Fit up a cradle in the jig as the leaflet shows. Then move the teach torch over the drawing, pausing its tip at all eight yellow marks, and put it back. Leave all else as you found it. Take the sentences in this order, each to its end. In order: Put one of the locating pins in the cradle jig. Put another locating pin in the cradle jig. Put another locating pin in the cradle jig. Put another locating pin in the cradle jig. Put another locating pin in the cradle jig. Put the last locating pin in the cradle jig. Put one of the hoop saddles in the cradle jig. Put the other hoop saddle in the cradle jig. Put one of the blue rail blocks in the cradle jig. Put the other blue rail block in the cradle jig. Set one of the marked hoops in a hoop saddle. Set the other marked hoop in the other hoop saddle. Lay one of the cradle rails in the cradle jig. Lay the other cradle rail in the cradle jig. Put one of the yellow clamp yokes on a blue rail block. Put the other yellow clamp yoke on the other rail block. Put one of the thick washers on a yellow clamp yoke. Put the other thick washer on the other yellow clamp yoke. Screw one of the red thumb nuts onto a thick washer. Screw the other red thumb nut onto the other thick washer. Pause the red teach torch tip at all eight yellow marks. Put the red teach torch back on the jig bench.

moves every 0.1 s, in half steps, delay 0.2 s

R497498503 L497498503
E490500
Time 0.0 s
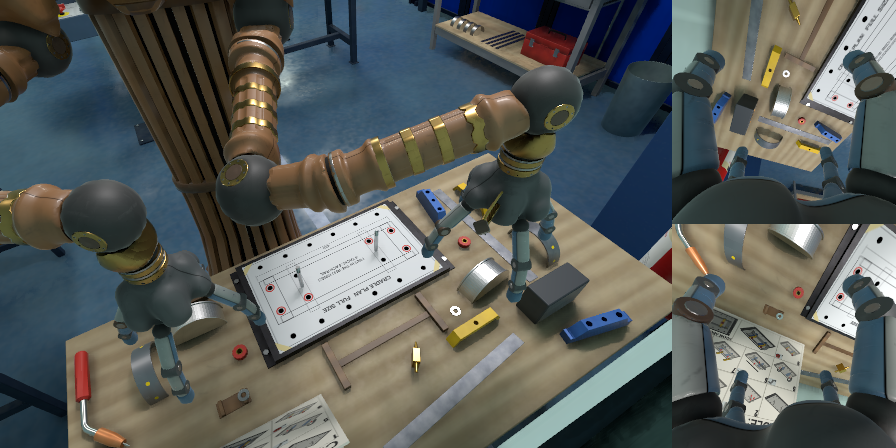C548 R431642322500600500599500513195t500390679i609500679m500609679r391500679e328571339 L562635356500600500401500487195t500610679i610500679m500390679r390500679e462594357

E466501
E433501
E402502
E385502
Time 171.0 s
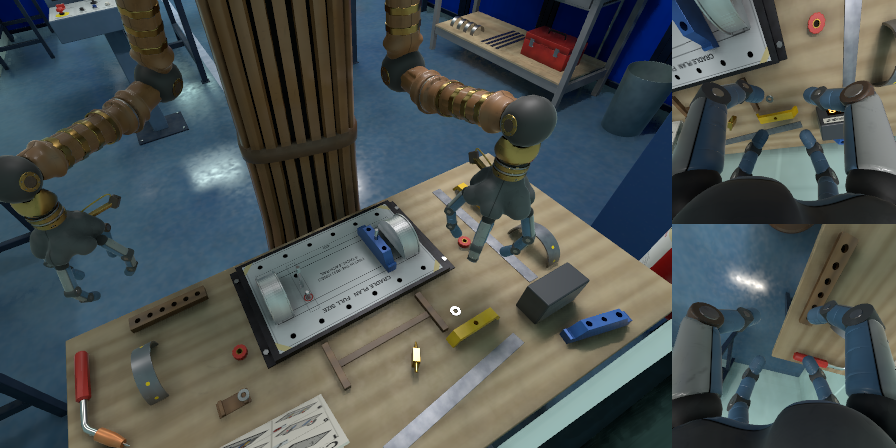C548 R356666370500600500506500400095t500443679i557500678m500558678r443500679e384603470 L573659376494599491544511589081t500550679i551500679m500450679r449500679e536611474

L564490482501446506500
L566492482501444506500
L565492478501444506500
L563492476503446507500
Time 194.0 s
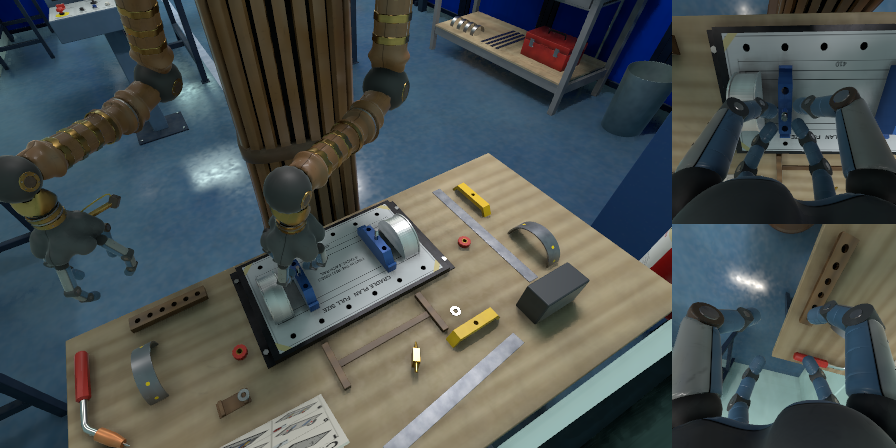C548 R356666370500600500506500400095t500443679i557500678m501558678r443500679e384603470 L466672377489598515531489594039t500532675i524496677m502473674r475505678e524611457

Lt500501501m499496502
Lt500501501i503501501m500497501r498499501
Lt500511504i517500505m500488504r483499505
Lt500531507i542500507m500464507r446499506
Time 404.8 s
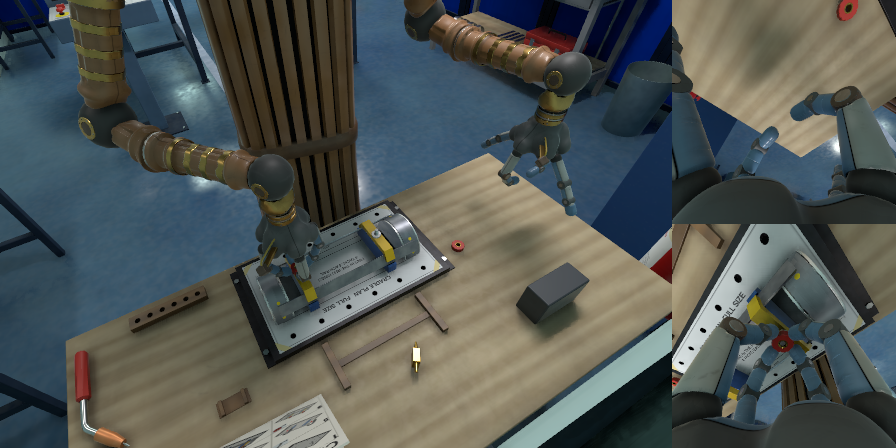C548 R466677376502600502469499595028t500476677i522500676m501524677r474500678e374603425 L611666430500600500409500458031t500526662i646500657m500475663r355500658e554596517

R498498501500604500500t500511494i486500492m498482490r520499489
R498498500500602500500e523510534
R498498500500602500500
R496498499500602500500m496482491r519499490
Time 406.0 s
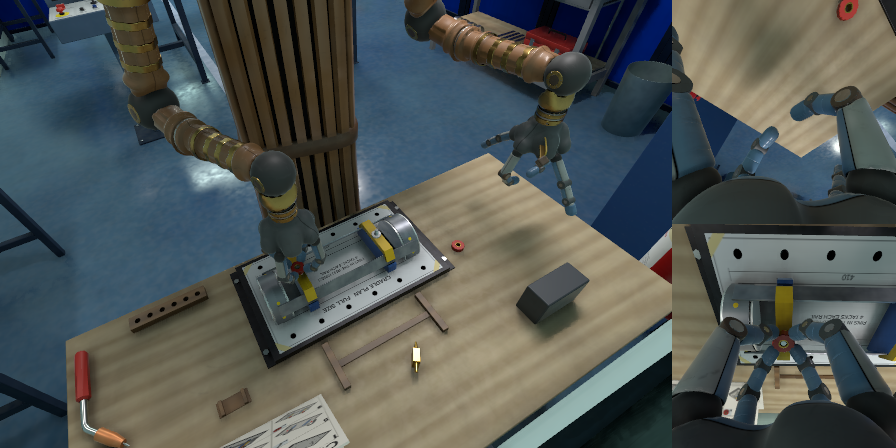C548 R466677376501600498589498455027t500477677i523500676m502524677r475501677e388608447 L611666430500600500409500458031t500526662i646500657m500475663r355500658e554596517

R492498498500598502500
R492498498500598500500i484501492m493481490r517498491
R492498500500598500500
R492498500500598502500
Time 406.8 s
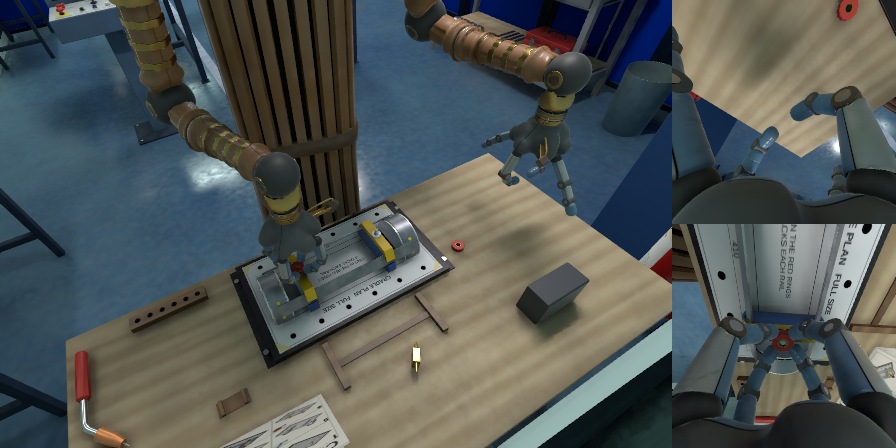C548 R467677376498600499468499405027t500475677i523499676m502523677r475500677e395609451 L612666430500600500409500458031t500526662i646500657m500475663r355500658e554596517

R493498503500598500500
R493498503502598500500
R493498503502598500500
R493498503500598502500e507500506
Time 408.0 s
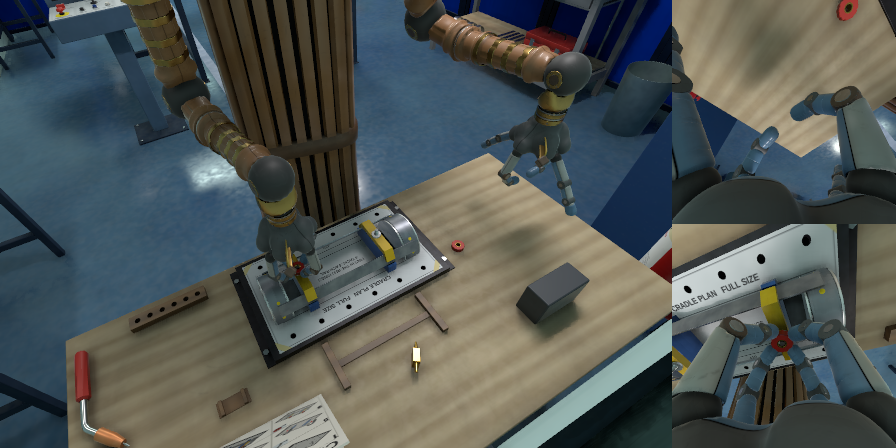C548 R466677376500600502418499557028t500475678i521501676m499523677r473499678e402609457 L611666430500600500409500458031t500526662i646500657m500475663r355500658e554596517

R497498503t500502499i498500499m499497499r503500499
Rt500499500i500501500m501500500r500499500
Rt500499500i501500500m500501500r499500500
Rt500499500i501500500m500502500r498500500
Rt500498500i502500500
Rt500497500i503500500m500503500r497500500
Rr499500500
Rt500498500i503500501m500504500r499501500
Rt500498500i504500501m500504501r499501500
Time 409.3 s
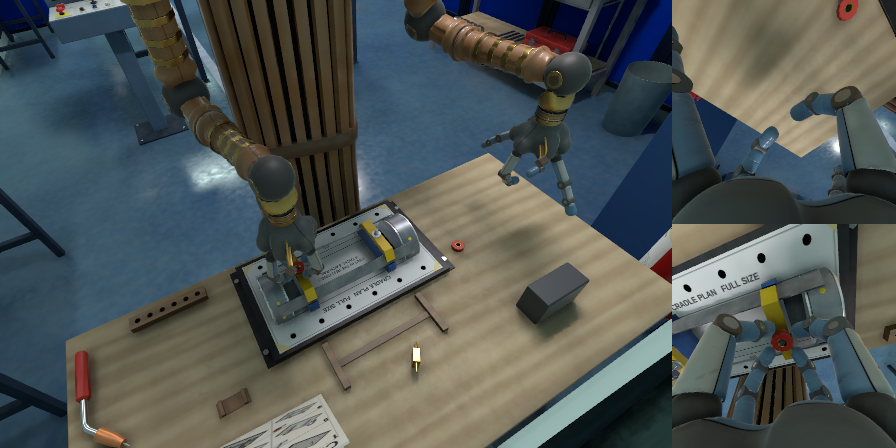C548 R466677376500600502418499557042t500469678i530501678m499530678r469499679e402609457 L611666430500600500409500458031t500526662i646500657m500475663r355500658e554596517

R500500502500418500500
R500500502500404500500
R498500501500402500500
R498500501500402500500e482500488
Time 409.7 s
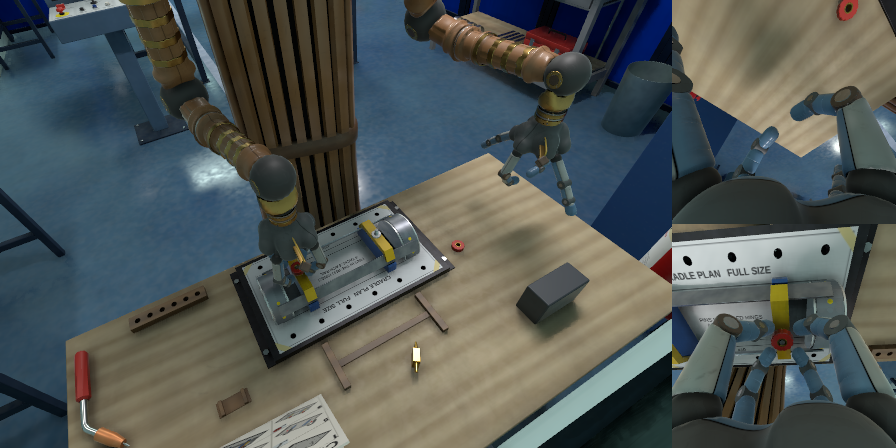C548 R466677376499600502403499526044t500468679i532500678m499532678r468500679e401609456 L611666430500600500409500458031t500526662i646500657m500475663r355500658e554596517

R498500501500402500500
R498498501500402500500
R498500501500404498500
R498500501500404498500
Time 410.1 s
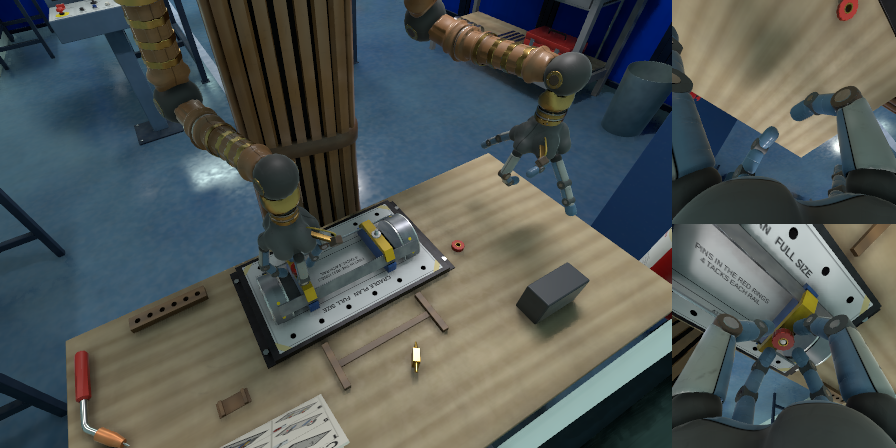C548 R466677376497600501417498444044t500468679i532500678m499532678r468500679e397609453 L611666430500600500409500458031t500526662i646500657m500475663r355500658e554596517

R498500501500402500500
R498498501500402500500e481500485
R498498501500402500500
R498500501500402500500
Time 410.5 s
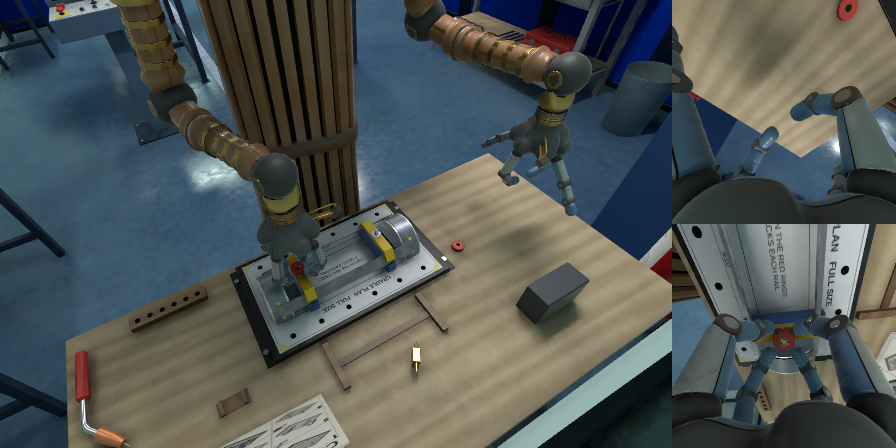C548 R466677376498600499479499402044t500468679i532500678m499532678r468500679e394609451 L611666430500600500409500458031t500526662i646500657m500475663r355500658e554596517

R498500501500402500500
R498498501500402500500
R498498501500404500500
R498498501500404500500e479496483
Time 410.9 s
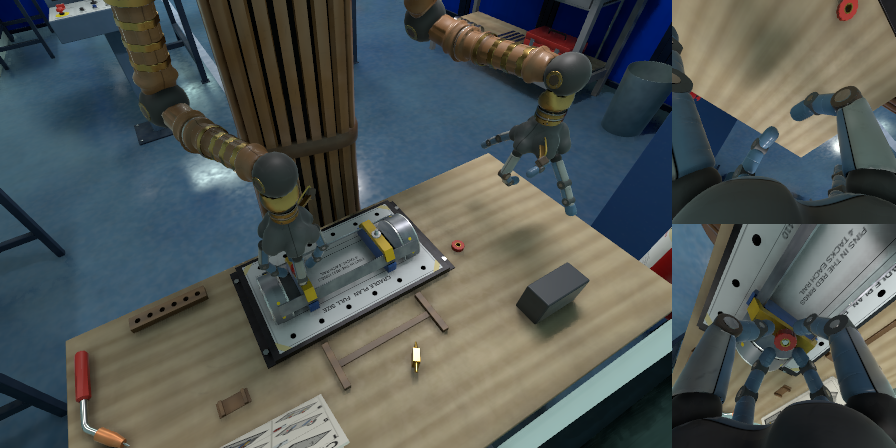C548 R466677376499600498552499415044t500468679i532500678m499532678r468500679e390609448 L611666430500600500409500458031t500526662i646500657m500475663r355500658e554596517

R498500501500402500500
R498500501500402500500
R496500501500402498500
R498498501500402498500e478496479
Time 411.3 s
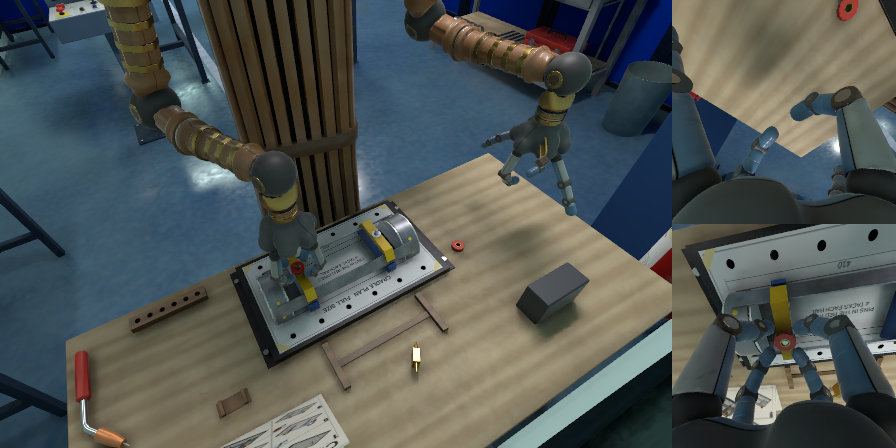C548 R466677376500600498597499474044t500468679i532500678m499532678r468500679e386608444 L611666430500600500409500458031t500526662i646500657m500475663r355500658e554596517

R498498501500402500500
R498500501500400500500
R496500501500400500500
R496500501498398500500e475492467
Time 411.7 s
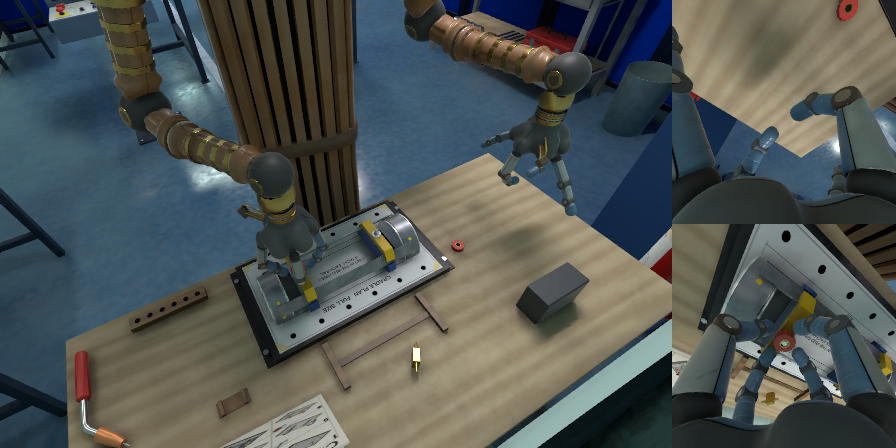C548 R466677376502600499587499549044t500468679i532500678m499532678r468500679e382607440 L611666430500600500409500458031t500526662i646500657m500475663r355500658e554596517

R498498501499398498500
R498498501500398498500
R496500501500398500500e477490458
R498500501500396500500
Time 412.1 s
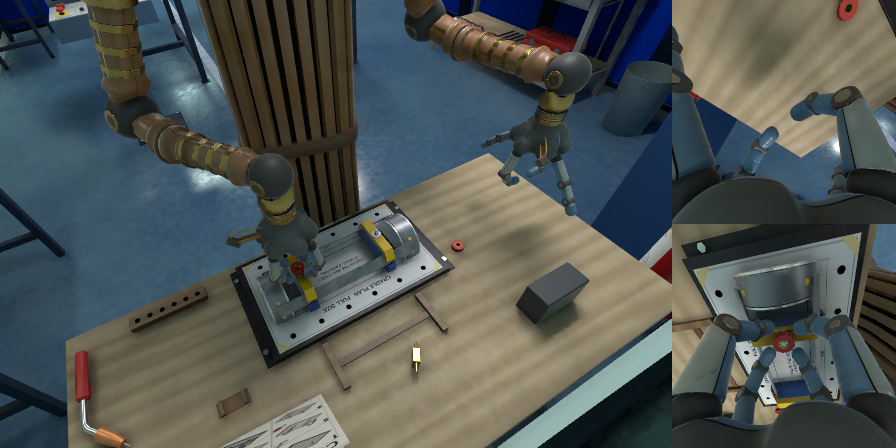C548 R466677376502600501527499596044t500468679i532500678m499532678r468500679e377605432 L611666430500600500409500458031t500526662i646500657m500475663r355500658e554596517

R500498502500396500500
R498498501500430498500
hold
R498500501
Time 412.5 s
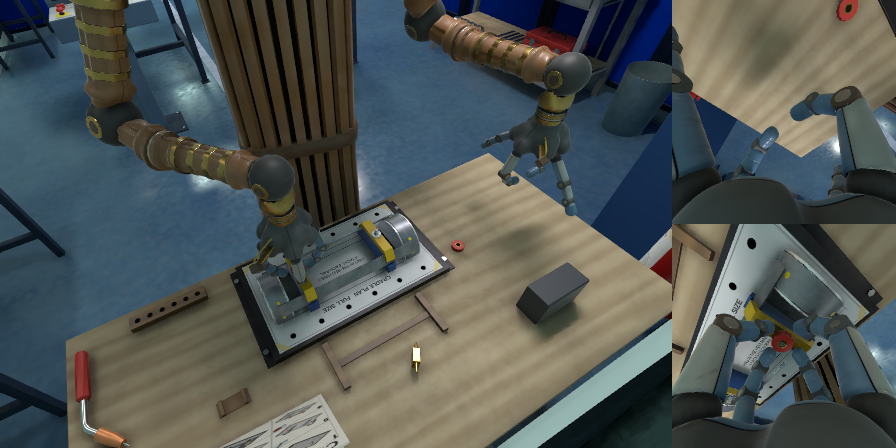C548 R466677376500600502452498588044t500468679i532500678m499532678r468500679e373603423 L611666430500600500409500458031t500526662i646500657m500475663r355500658e554596517

R500498502500500500500
hold
Rt500502499i499500500m501499500r501500500
Rt500508499i494500500m501494500r507500500
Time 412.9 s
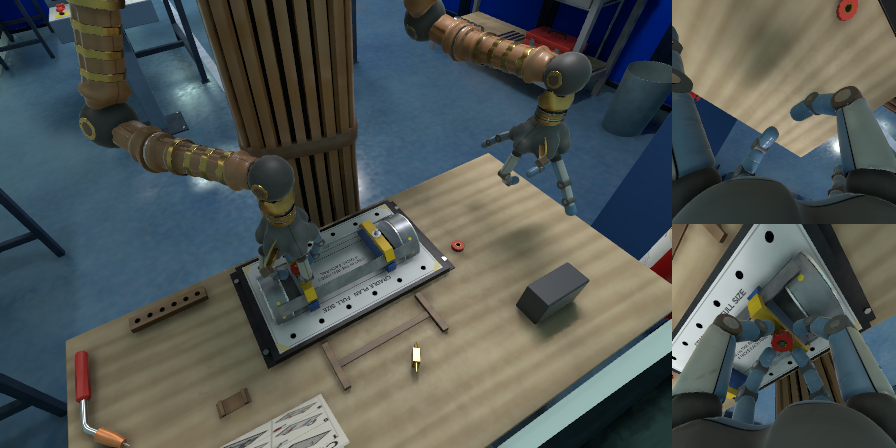C548 R466677376501600502448498585044t500468679i532500678m499532678r468500679e373603422 L611666430500600500409500458031t500526662i646500657m500475663r355500658e554596517

Rt500506500i495500500m500495500r505500500
Rt500504498i493500497m500493497r507500497
Rt500499500i498500500m500498500r501500500
R497500503i497500501m500497501
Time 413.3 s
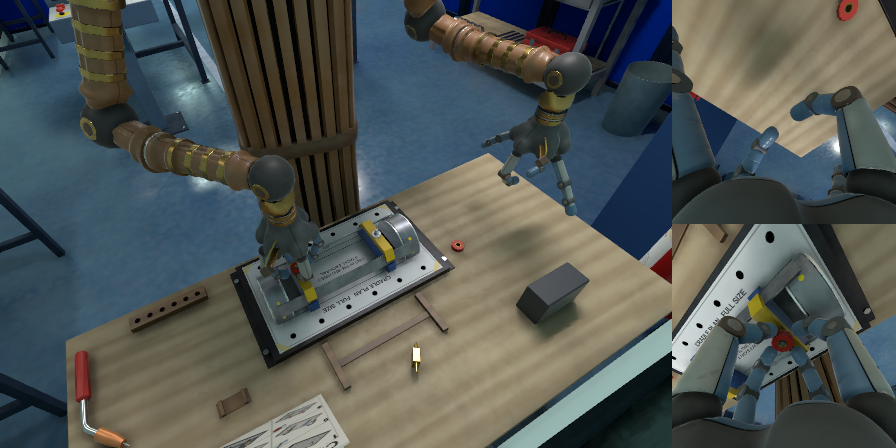C548 R466677376501600502448498585034t500474679i527500678m500527678r472500679e373603422 L611666430500600500409500458031t500526662i646500657m500475663r355500658e554596517

Rt500498501r499500501
Ri496500501m500496501
R498500500498504500500t500504498i495500497m500495497r507500497
R500500500498538500500t500507497i491500495m500491495r512500495
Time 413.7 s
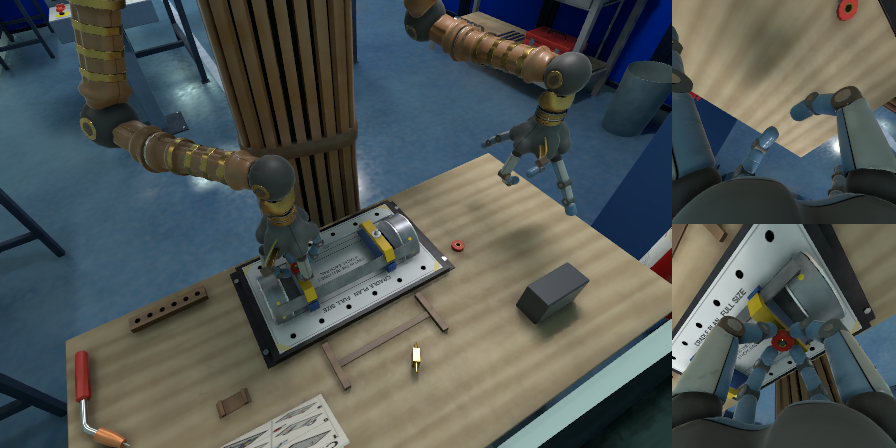C548 R466677376501600502448498585033t500472679i524500679m500524679r472500679e373603422 L611666430500600500409500458031t500526662i646500657m500475663r355500658e554596517

R500498502500582500500t500508497i490500494m500490494r513500494
R498498501500602500500t500508496i488501493m499488493r514499493e523512544
R498498500500604500500t500509496i486501492m499485492r516498492
R498498500500602500500t500511495i483501491m498483491r519498491
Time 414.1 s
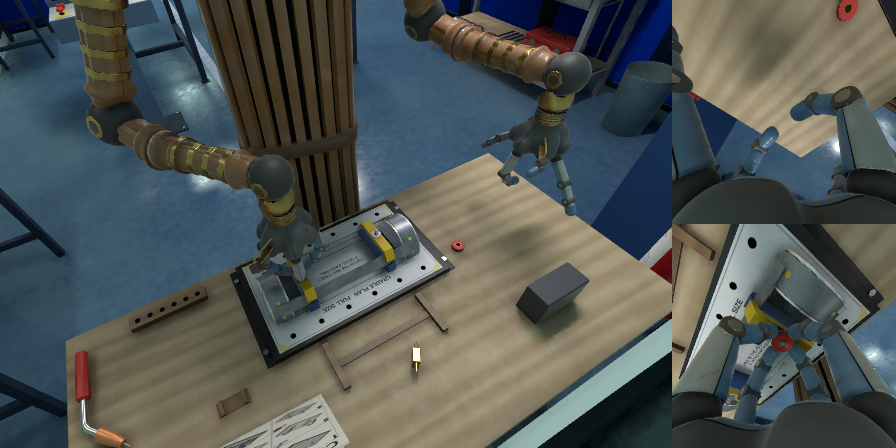C548 R466677376502600502487498599028t500475678i522499678m501523678r474501678e376605430 L611666430500600500409500458031t500526662i646500657m500475663r355500658e554596517

R498498500500602500500t500512494i482501490m498480489r521498489
R497498497500604500500i481500489
R497498497500604502500
R497496497500602502500e520506521
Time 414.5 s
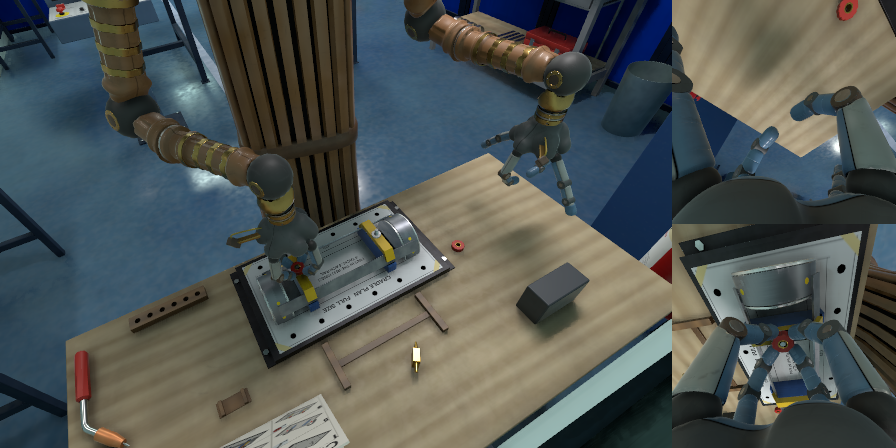C548 R466677376503600500561498579027t500476677i522500677m501523678r475502678e381607439 L611666430500600500409500458031t500526662i646500657m500475663r355500658e554596517

R495496497500600500500i481501489
R495498497500598500500
R495498497500598502500
R495496497500598502500
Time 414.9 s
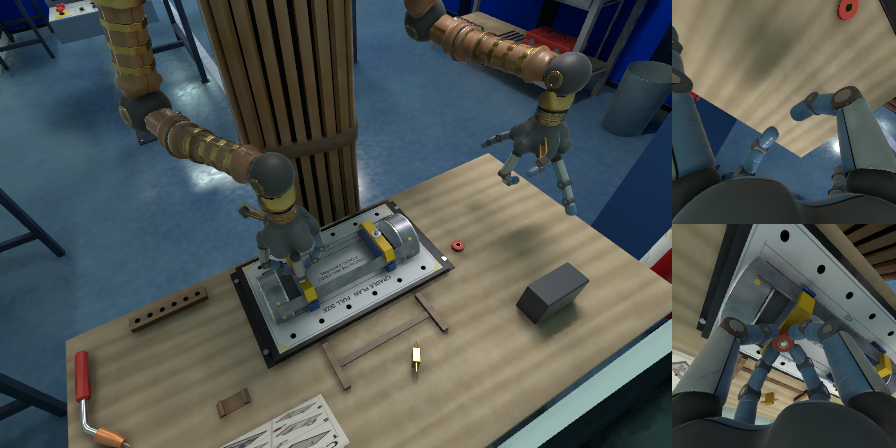C548 R466677376502600499599498512027t500476677i522500678m501523678r475502678e385608444 L611666430500600500409500458031t500526662i646500657m500475663r355500658e554596517

R493498496500598500500
R493498496500598500500e514502511
R492498498500600502500e514502509
R492498498500600502500e516502512
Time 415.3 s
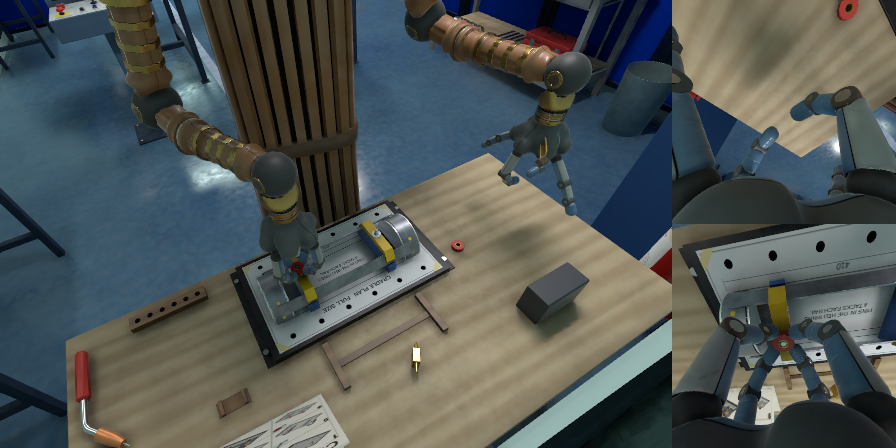C548 R466677376501600498581499441027t500476677i523500678m502523678r476502678e389608447 L612666430500600500409500458031t500526662i646500657m500475663r355500658e554596517

R492496498500598500500
R492498500500598500500i480503489m495480489r519496490
R492498500500598502500
R492498500500598502500
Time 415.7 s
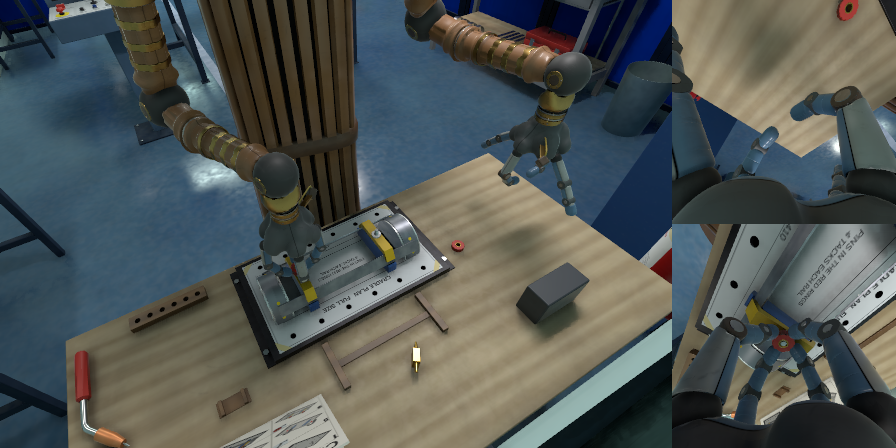C548 R467677376499600499517499402027t500476677i523498678m504523678r476503678e393609450 L611666430500600500409500458031t500526662i646500657m500475663r355500658e554596517

R492498500500600500500t501512494i480506489m492481490r519494490
R491498502500600500500t501512494i480508489m489482490r519492490
R493498503500594502500t501512494i480511489m487483490r518490490
R493498503500570502500e506500501
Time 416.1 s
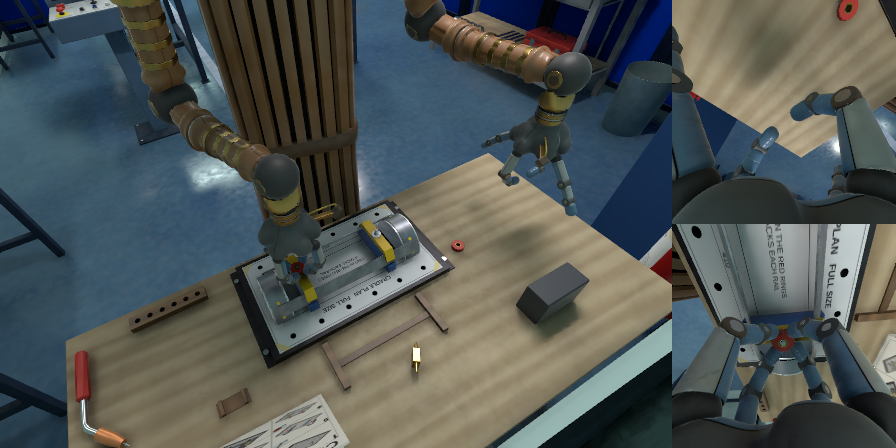C548 R466677376498600500445499417026t500475678i523495678m507521677r477505678e397609453 L611666430500600500409500458031t500526662i646500657m500475663r355500658e554596517

R494498501500546500500t501513493i480514489m486483490r516488491
R498500501500482500500t501513493i480515488r516487491
Rt501513493i481516489m485484491r517484490
Rt501513493i482515489r519485489
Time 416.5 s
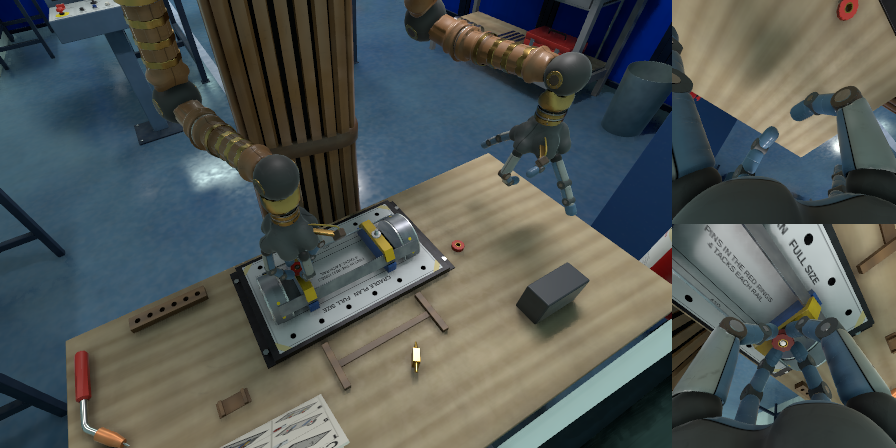C548 R466677376498600501415499448026t500475678i522494677m506521677r477506677e398609453 L611666430500600500409500458031t500526662i646500657m500475663r355500658e554596517

Rt501513493i483513490m489483490r521486488
Rt501513493r521486488
R498498501500500500500t502513493r521485488
Rt502513493m489483490
Rt502513493
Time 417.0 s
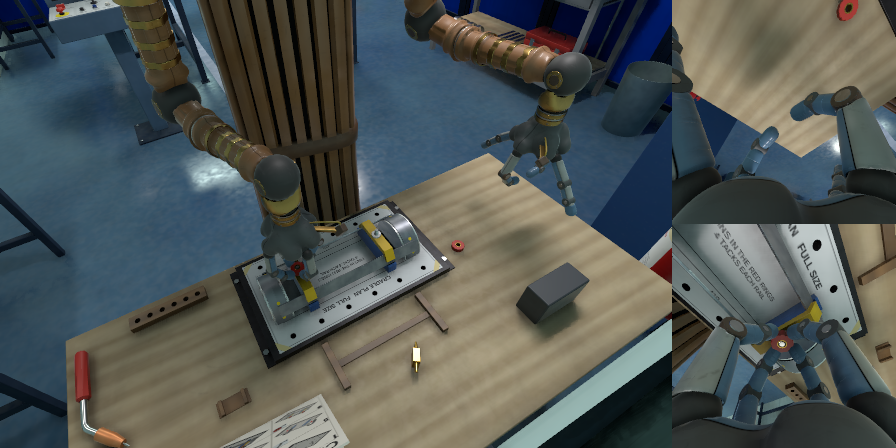C548 R467677375498600500424499435027t500475678i521500677m502521677r474504678e398609452 L611666430500600500409500458031t500526662i646500657m500475663r355500658e554596517

Rt502515492i488500494m490485491
R498500501500500500500t502515492i489497494m490485491
Rt502515492i489496494
Rt501515492m490486492
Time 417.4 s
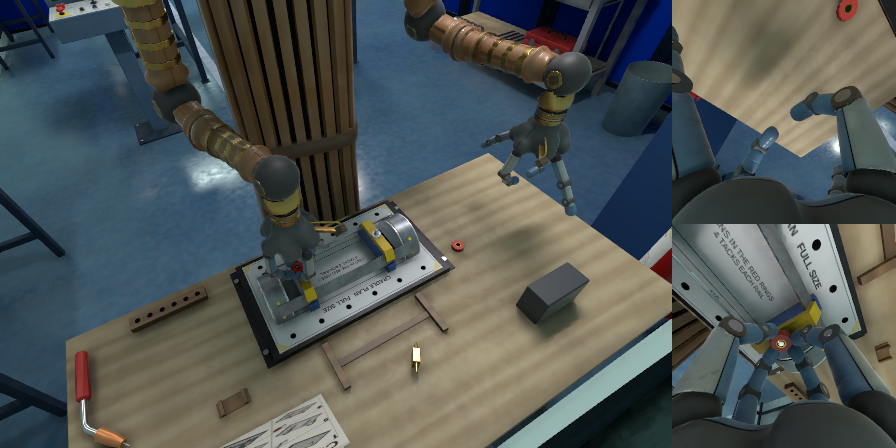C548 R467677375498600500424499435027t500474678i518507676m501520677r474502678e398609452 L611666430500600500409500458031t500526662i646500657m500475663r355500658e554596517

Rt501516491i489496494
Rt501516492i490496495
Rt501509496i494498497m496493496r513496494
Rt500501500i499500500m500499500r501500500
Rt500499500i501501500m500501500r499500500
Rt500499500i501500500m500501500r499499500
Rt500498499i502500499m499502499r498498499
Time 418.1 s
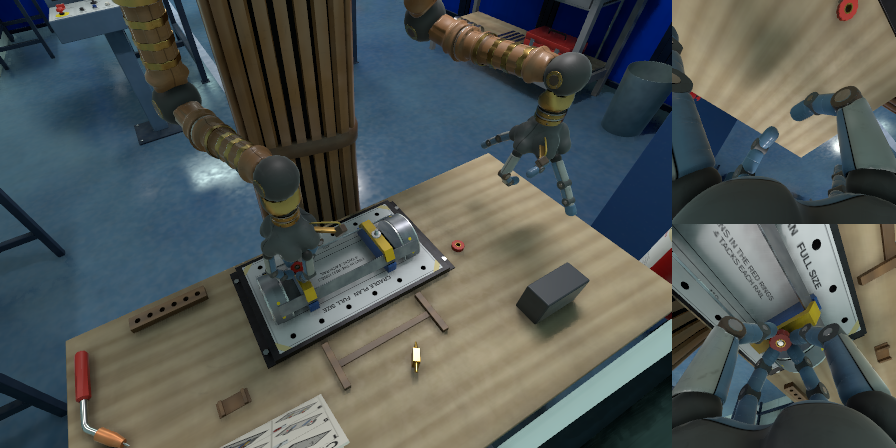C548 R466677375498600500424499435028t500473679i519506676m500521677r474503679e398609452 L611666430500600500409500458031t500526662i646500657m500475663r355500658e554596517

Rt500497500i503500500m499502500
Rt500496500i510497501m499508500r496498500
R498498501t500498500i510495502m500509501
Rt500499500i508495502
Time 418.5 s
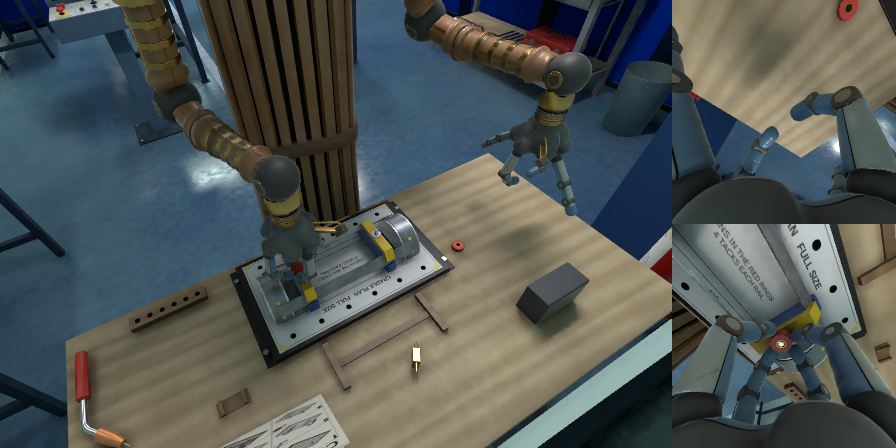C548 R467677375498600500424499435035t500469678i522507676m500524677r471502678e398609452 L611666430500600500409500458031t500526662i646500657m500475663r355500658e554596517

Rm500504501r499499500
R500488502i502498501 L496498516500498500500
R503462507500498500500m500501501 L492496541500492500500
R518452512500486500500i501499501 L488492571500484500500
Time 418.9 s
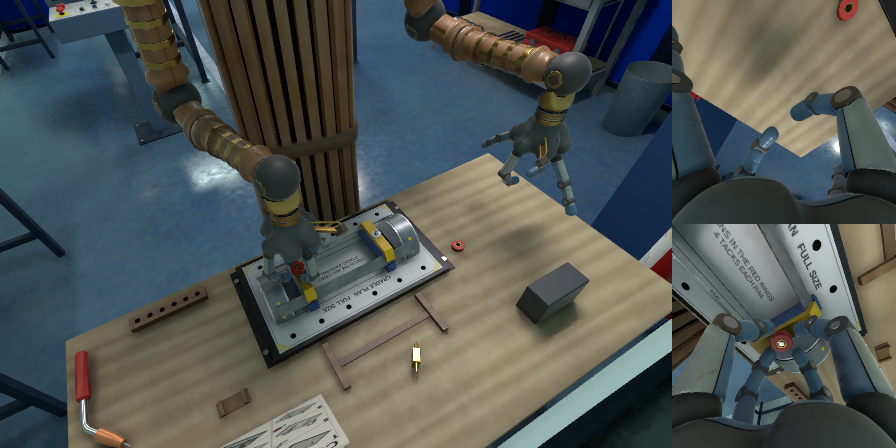C548 R467677375498600500424499435044t500468679i531502678m500532678r468501679e398609452 L611666430500600500409500458031t500526662i646500657m500475663r355500658e554596517

R547470517500464500500 L486488595498474500500e452468567
R567488520502450500500 L485488609498468500500e442464573
R567498522502444500500 L486488614500468500500e436464565
R563498519500442498500 L484490603500472502500e436466553
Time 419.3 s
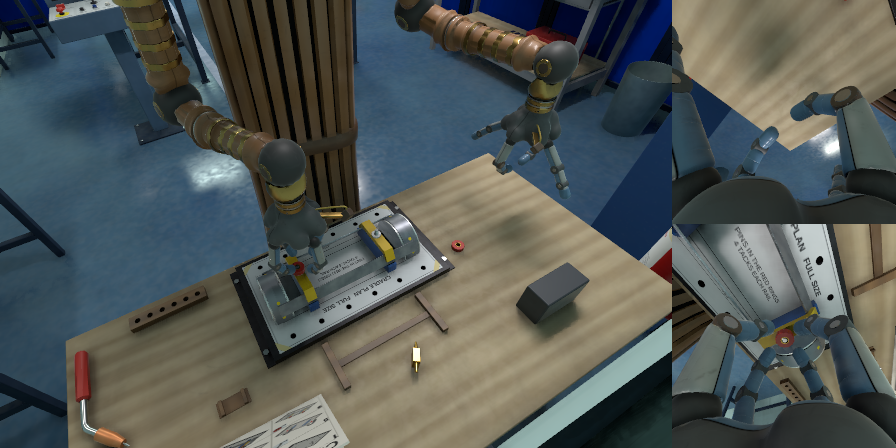C548 R474670378498600500437499422046t500468679i532500679m500533679r468500678e401610448 L609664447501600500417500444031t500526662i646500657m500475663r355500658e543589532

R561498518500442498500 L484492585500478502500e447470541
R559498520502442499500 L487494556502488500500e465478525
R557498519502442499500 L494498525502496500500e488490509
R556500517500444498500
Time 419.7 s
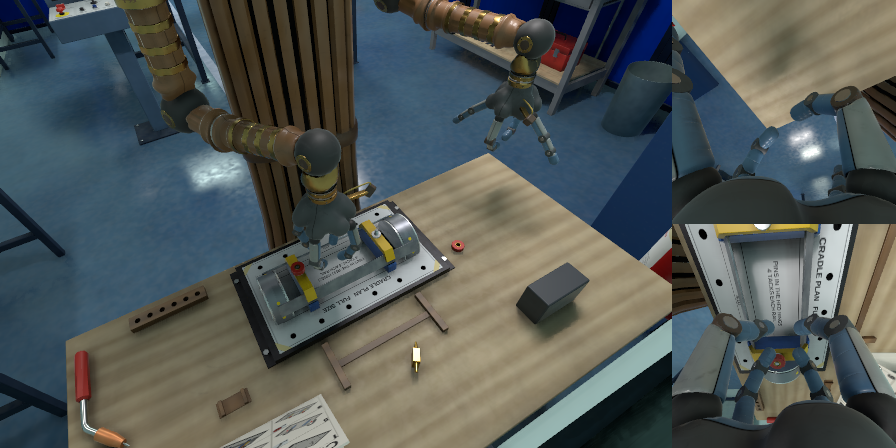C548 R489669382498600500478499403046t500468679i532500679m500533679r468500678e407611442 L606662468500600499429500429031t500526662i646500657m500475663r355500658e531583541

R554500515500444498500 L500500500
R552500516502442499500
R549500518500442498500
R548498515500444498500
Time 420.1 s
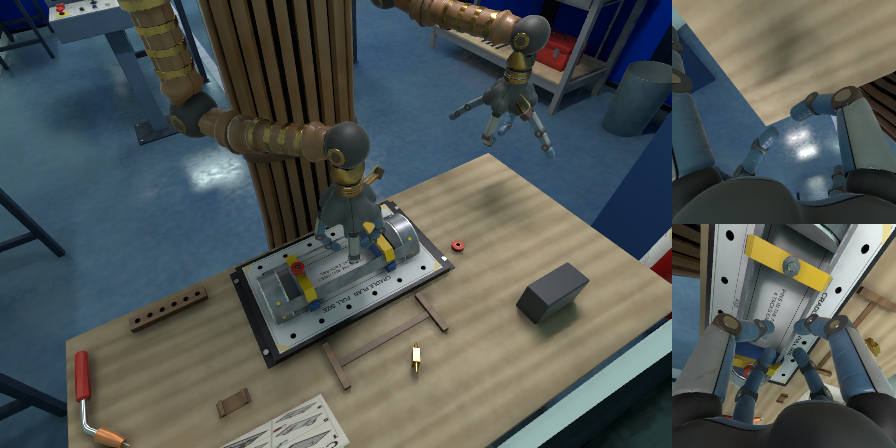C548 R500669386498600500516500401046t500468679i532500679m500533679r468500678e412611439 L606662470500600500430500429031t500526662i646500657m500475663r355500658e531582541

R548498515500444498500
R550498516500442498500
R548500515500442500500
R546498513500442500500
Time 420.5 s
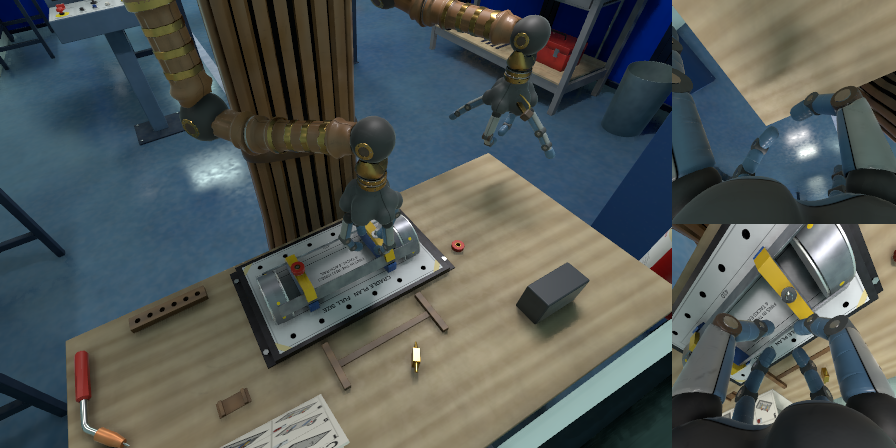C548 R513669390499600500562500422046t500468679i532500679m500533679r468500678e421610434 L606662470500600500430500429031t500526662i646500657m500475663r355500658e531582541

R546498515500442498500
R547500517502444499500
R550500516500444498500
R550498516500442498500
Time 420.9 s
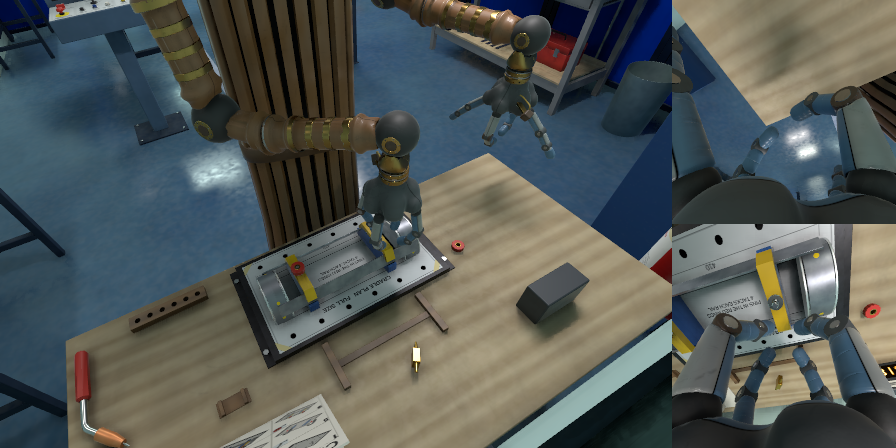C548 R524669393499600499590501457045t500468679i532500679m500533679r468500678e430609431 L606662470500600500430500429031t500526662i646500657m500475663r355500658e531582541

R548498515500442498500
R550498514500444498500
R550500514500444500500
R550498516500442500500
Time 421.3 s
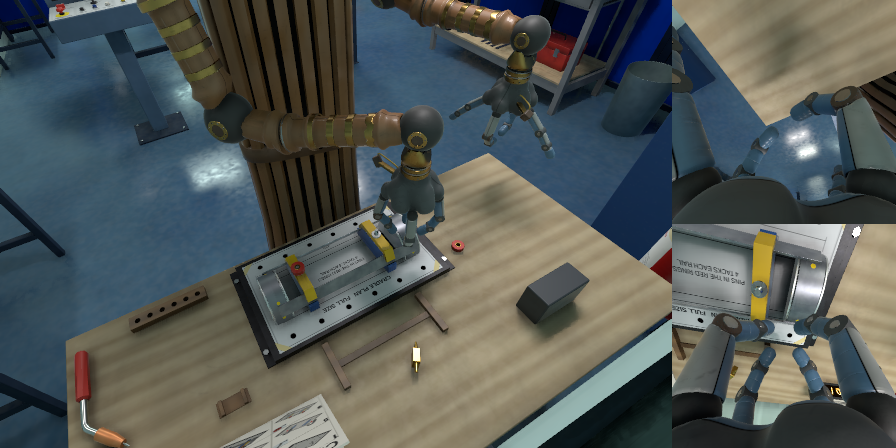C548 R534670396500600500600500495045t500468679i532500679m500533679r468500678e436608428 L606662470500600500430500429031t500526662i646500657m500475663r355500658e531582541

R552498516500442498500
R554500517500442498500
R556500517500444498500
R559504518500444498500
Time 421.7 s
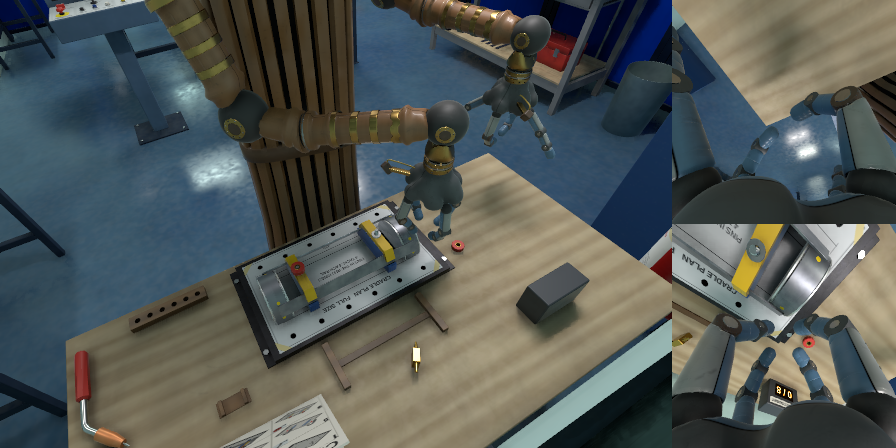C548 R548670399499600500590501544045t500468679i532500679m500533679r468500678e448604423 L606662470500600500430500429031t500526662i646500657m500475663r355500658e531582541

R561510520500442498500e556476488
R559520520500444498500
R558530517500446498500
R544536512500452498500
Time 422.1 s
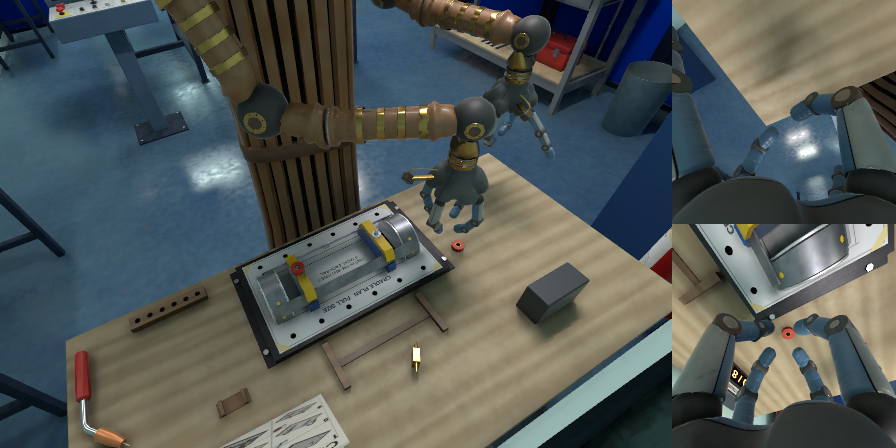C548 R562672403499600500561500579045t500468679i532500679m500533679r468500678e461598419 L606662470500600500430500429031t500526662i646500657m500475663r355500658e531582541

R524540510501462496500
R509536506501476496500
R500518502500490498500
hold
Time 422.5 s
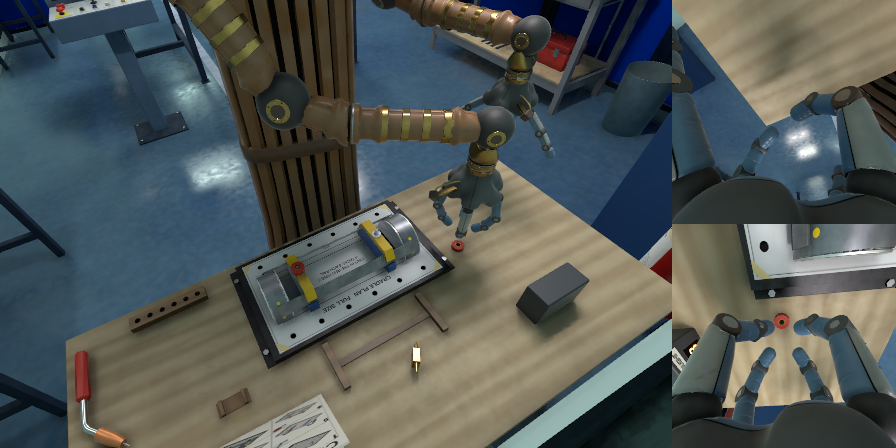C548 R570681406499600500532500595045t500468679i532500679m500533679r468500678e469593417 L606662470500600500430500429031t500526662i646500657m500475663r355500658e531582541

hold
hold
hold
hold
